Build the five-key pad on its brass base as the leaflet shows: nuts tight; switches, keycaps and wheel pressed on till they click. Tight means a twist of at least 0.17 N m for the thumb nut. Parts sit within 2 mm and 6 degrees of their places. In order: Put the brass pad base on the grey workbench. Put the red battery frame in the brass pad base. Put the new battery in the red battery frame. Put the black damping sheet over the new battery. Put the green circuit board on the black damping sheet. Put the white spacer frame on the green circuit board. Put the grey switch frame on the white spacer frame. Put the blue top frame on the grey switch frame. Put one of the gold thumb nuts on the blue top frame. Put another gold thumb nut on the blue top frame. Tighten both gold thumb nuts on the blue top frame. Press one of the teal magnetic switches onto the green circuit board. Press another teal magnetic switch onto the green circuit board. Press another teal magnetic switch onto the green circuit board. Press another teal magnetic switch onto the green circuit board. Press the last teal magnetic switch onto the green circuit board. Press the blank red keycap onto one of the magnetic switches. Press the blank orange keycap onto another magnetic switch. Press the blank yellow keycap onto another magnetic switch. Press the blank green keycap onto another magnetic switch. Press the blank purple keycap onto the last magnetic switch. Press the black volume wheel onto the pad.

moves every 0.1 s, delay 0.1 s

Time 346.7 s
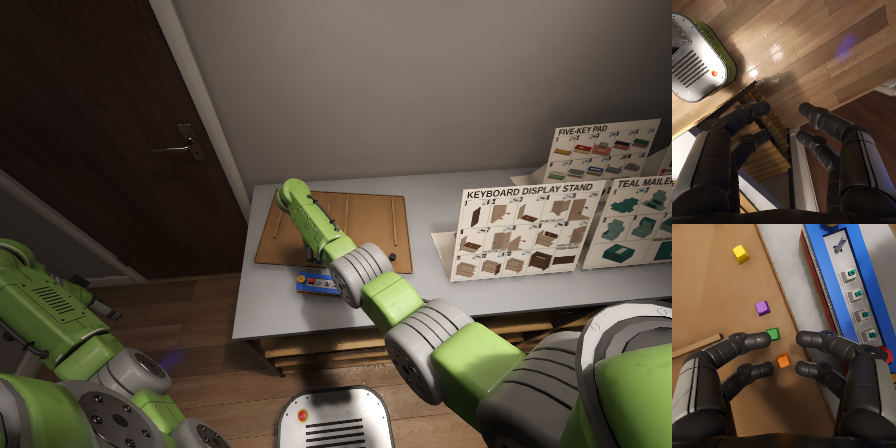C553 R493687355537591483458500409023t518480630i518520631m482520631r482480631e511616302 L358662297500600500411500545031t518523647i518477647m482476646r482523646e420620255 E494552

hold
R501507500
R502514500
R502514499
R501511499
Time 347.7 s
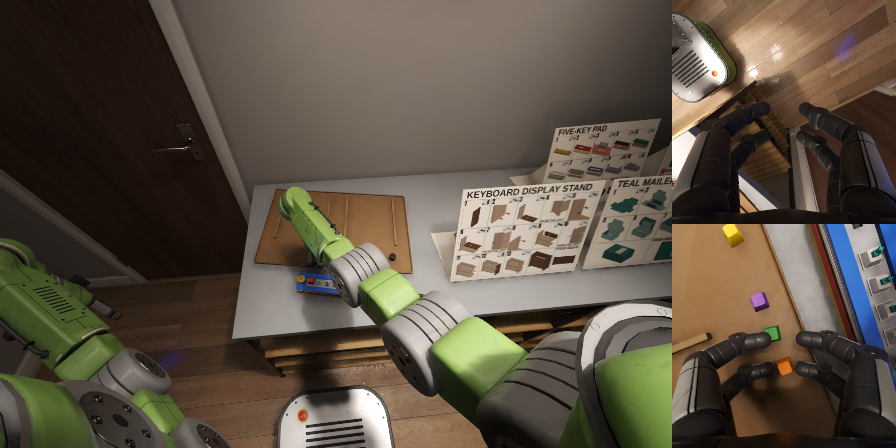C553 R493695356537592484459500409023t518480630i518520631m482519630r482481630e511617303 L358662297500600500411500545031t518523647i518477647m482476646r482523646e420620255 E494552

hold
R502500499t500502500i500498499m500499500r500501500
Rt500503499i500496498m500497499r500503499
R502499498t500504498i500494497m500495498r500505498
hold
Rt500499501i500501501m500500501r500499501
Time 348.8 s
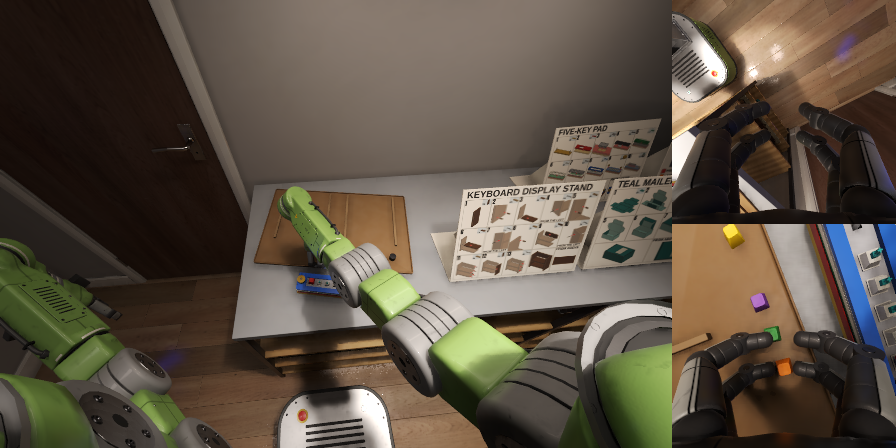C553 R494695356537592484459500409019t518482631i518517630m482517631r482482630e511617303 L358662297500600500411500545031t518523647i518477647m482476646r482523646e420620255 E494552

Rr500505500
Rt500503500i500495500m500495500r500505500
Rt500503500i500495500m500500499r500499500
Rt500503500i500495500m500500499r500499500
Rt500503500i500495500m500500499
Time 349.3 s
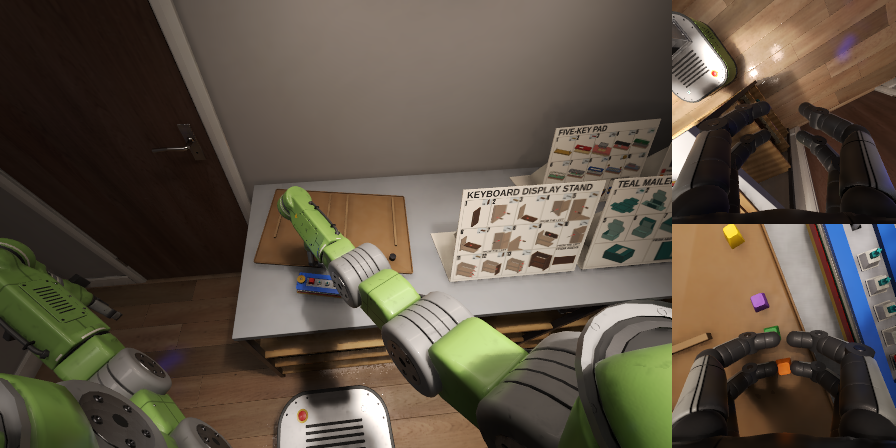C553 R494694356537592484459500409004t518490631i518510630m482514631r482485631e511617303 L358662297500600500411500545031t518523647i518477647m482476646r482523646e420620255 E494552

Rt500504500i500495500
hold
Rt500504500
Rt500500499i500498498m500498499r500503499
Rt500501497i500495496m500495497r500506497
Rt500501497m500495498
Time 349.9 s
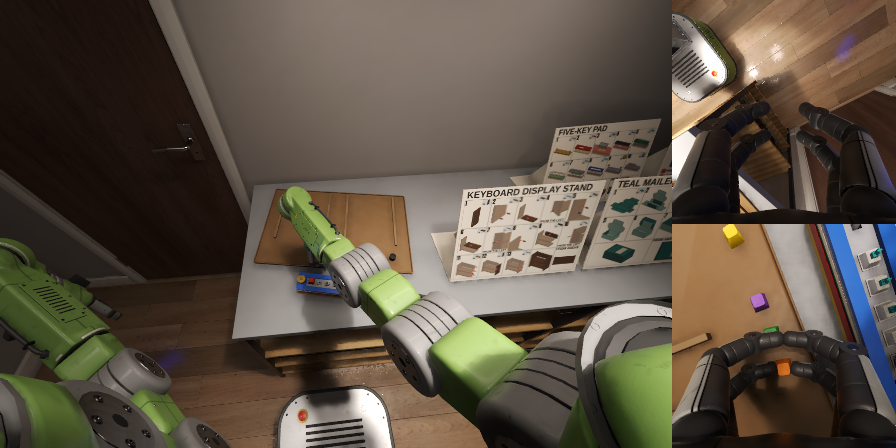C553 R494695355537592484459500409000t518493631i518506631m482514630r482485631e511617303 L358662297500600500411500545031t518523647i518477647m482476646r482523646e420620255 E494552

Rt500503498i500494497m500494498r500506498
hold
hold
Rr500506497
R501498499
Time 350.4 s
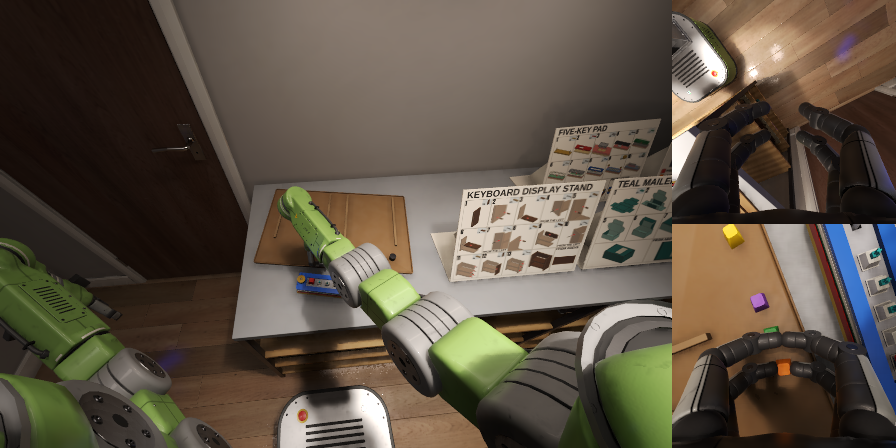C553 R494695356537592484459500409000t518493630i518505630m482513630r482486631e511618303 L358662297500600500411500545031t518523647i518477647m482476646r482523646e420620255 E494552

R501496499
R501491499
R501485499
R501478496500499500500
R501473492500498500500
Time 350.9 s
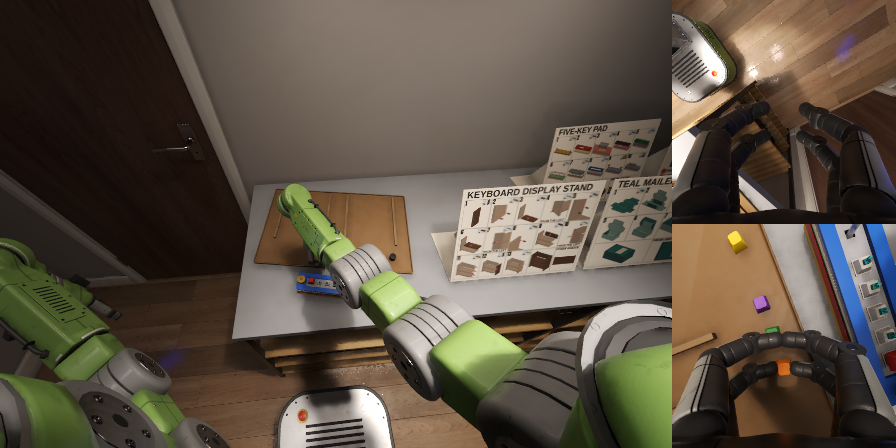C553 R493691356537592484459501409000t518493630i518505630m482513630r482486631e511617302 L358662297500600500411500545031t518523647i518477647m482476646r482523646e420620255 E494552

R500474480500495500500
R498480463499490499500
R498487453499486499500
R497491453499486499500e510501460 Le499501501
R498497462499489499500
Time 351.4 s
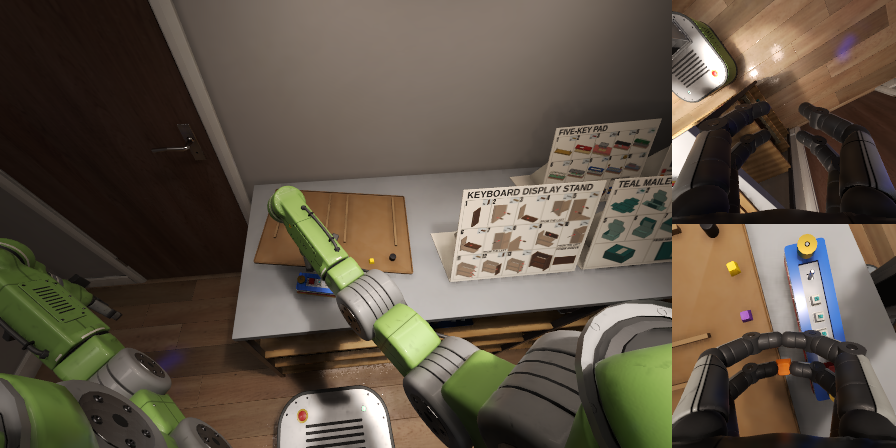C553 R492680342538592490473501404000t518493630i518505630m482513630r482486631e516620287 L358662297500600500411500545031t518523647i518477647m482476646r482523646e420620255 E494552

R499505475499493499500
R500509486498496499500
hold
R501501499
hold
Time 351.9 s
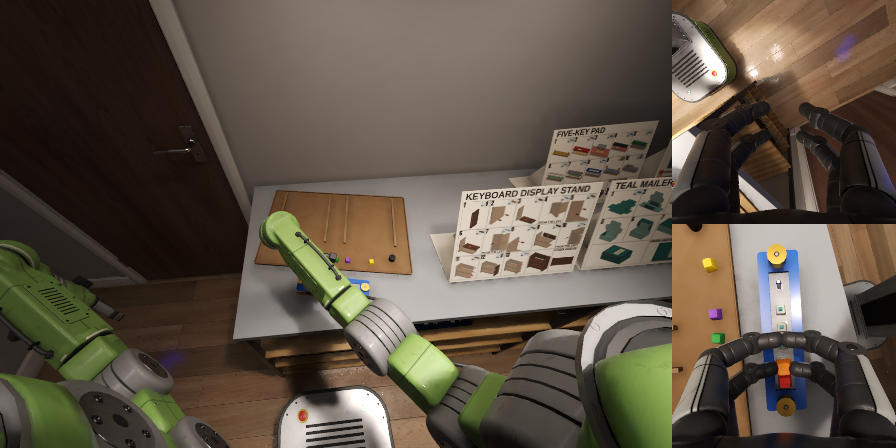C553 R491683331540591494485500401000t518493630i518505630m482513630r482486631e518624277 L358664298500600500411500545031t518523647i518477647m482476646r482523646e420622255 E494552

hold
hold
hold
hold
R501502499
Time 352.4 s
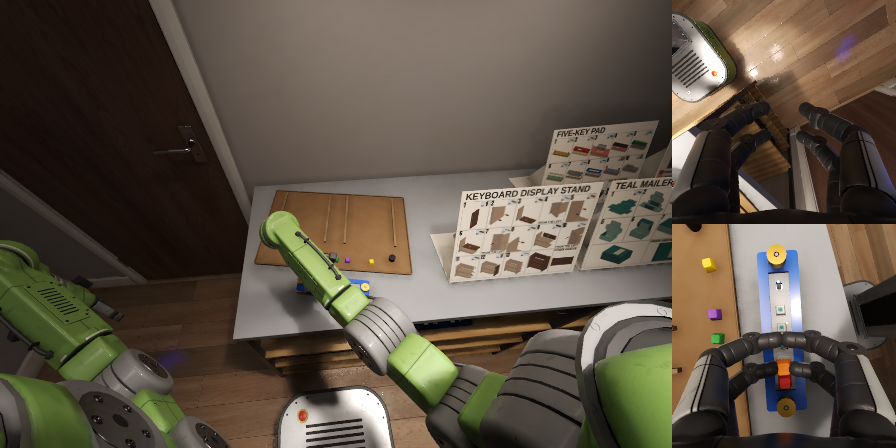C553 R492683331540591494485500401000t518493630i518505630m482513630r482486631e518624277 L358664297500600500411500545031t518523647i518477647m482476646r482523646e420622255 E494552

R501505499
R501506499
R501505500501500501500
R502504499
R502503499
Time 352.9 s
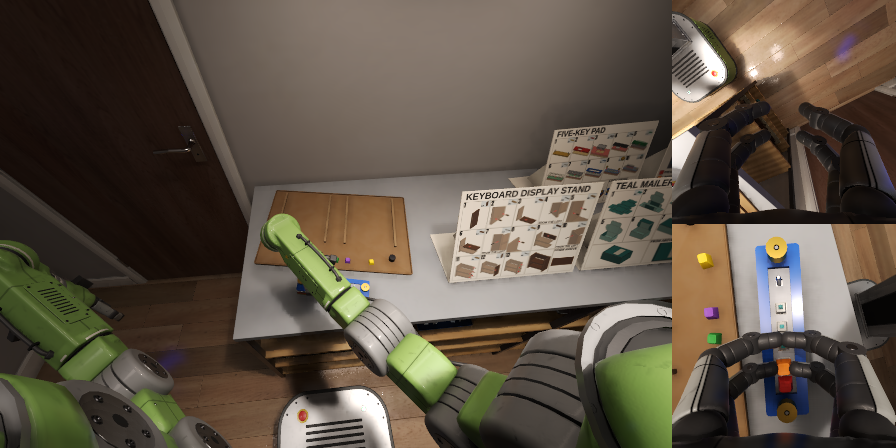C553 R492685331540592494485500401000t518493630i518505630m482513630r482486631e519625277 L358664297500600500411500545031t518523647i518477647m482476646r482523646e420622255 E494552

hold
R500500500
hold
R500500499
R501500498
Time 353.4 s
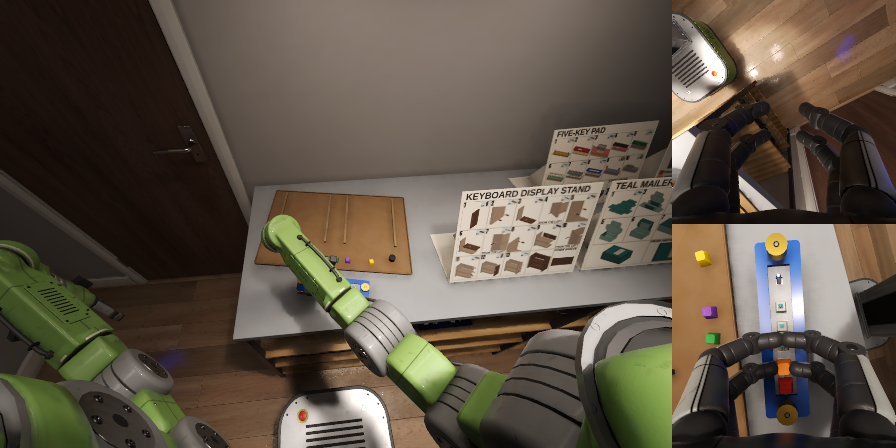C553 R492686331540592494485500401000t518493630i518505630m482513630r482486631e519626277 L358664297500600500411500545031t518523647i518477647m482476646r482523646e420622255 E494552

hold
R501500499
R501502499
R501504499
R501505499
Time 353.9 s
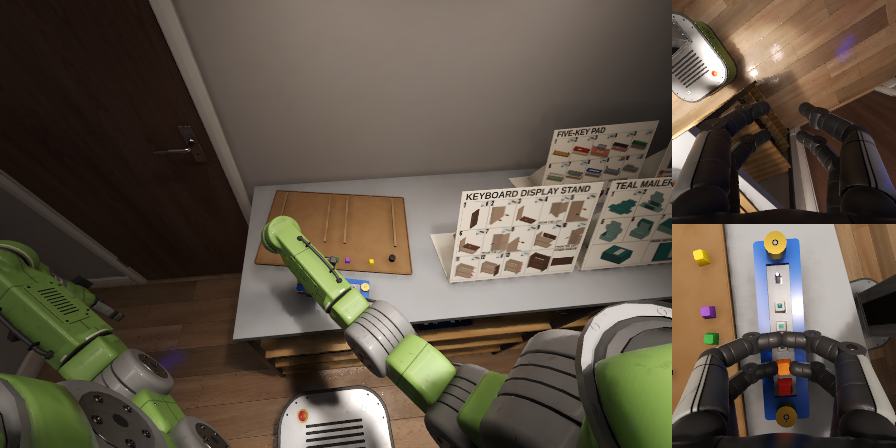C553 R491687331540592494485500401000t518493630i518505630m482513630r482486631e519626277 L358664297500600500411500545031t518523647i518477647m482476646r482523646e420622255 E494552

R501504499
R501504499
hold
hold
hold
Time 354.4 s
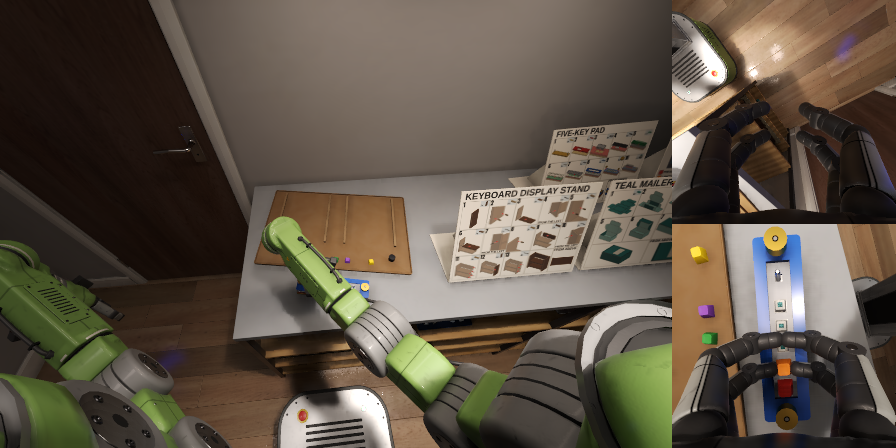C552 R491688331539592494485500401000t518493630i518505630m482514630r482486630e518627278 L358664298500600500411500545031t518523647i518477647m482476646r482523646e420622256 E494552

hold
hold
R502500498
R502498499
hold
hold
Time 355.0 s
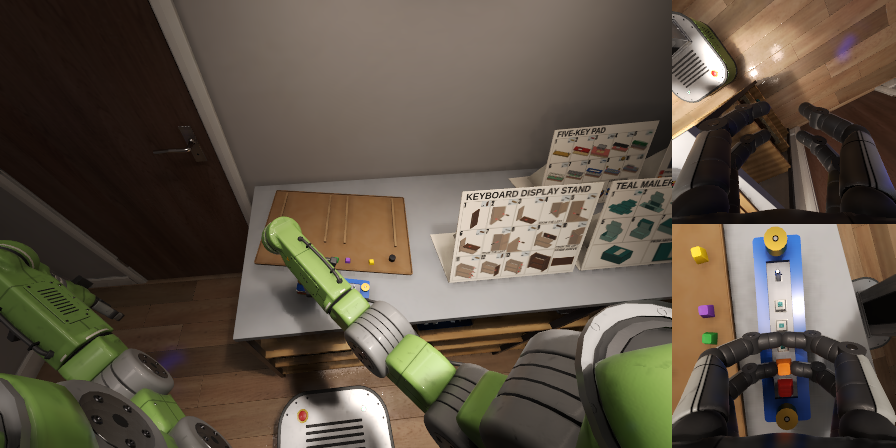C553 R492688331540592494485500401000t518493630i518505630m482514631r482486630e519627277 L358664297500600500411500545031t518523647i518477647m482476646r482523646e420622255 E494552

hold
Rt500502499i500497498m500495497r500504498
Rt500496500i500504500m500499499r500501499
Rt500490500i500512500m500504499r500496500
Rt500488502i500514501m500506500r500495501
Rt500492501m500506500r500494501
Rt500496500m500503500r500497500
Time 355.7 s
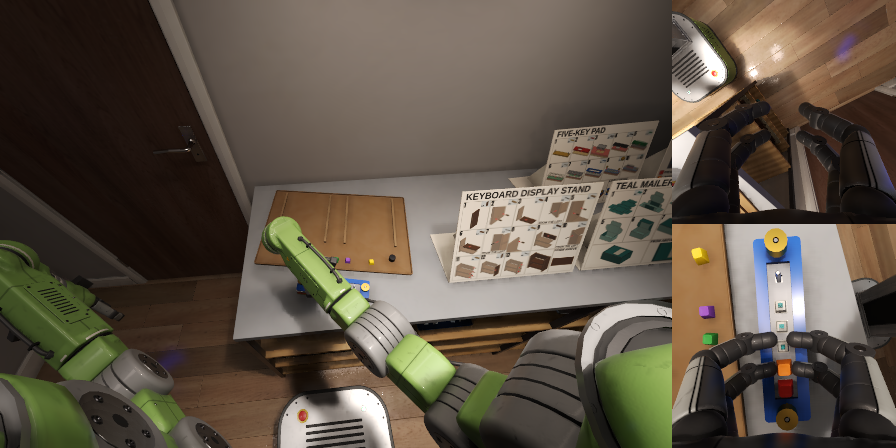C553 R492688331540592494485500401013t518484631i518513630m482516630r482483630e519627277 L358664297500600500411500545031t518523647i518477647m482476646r482523646e420622255 E494552

Rm500501500r500499500
hold
hold
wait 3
R502493499500501500500
R504481501500504500500
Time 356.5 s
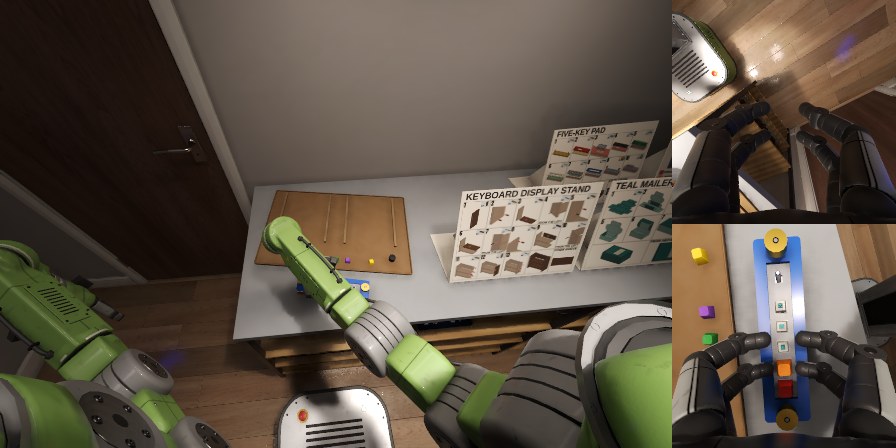C553 R492688331540592494485500401023t518480631i518519631m482520630r482481631e519627277 L358664297500600500411500545031t518523647i518477647m482476646r482523646e420622255 E494552

R514479506500513500500
R528488514500526500500
R538497519500536500500
R541503521500539500500
R542505521500540500500
